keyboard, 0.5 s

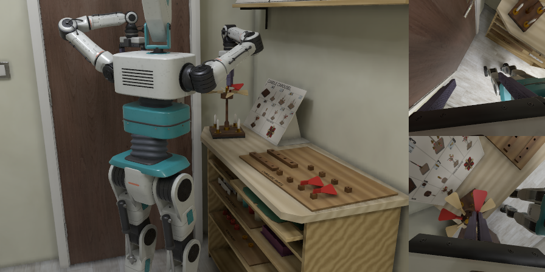R 126 359 2121, 0 100 0, -64 0 -77, 5. L -360 291 2129, 0 100 0, 83 0 -56, 128. Base. Camera 1492, 0 29 96, 100 1 0

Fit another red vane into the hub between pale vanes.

R> d5 f2 w7 x4
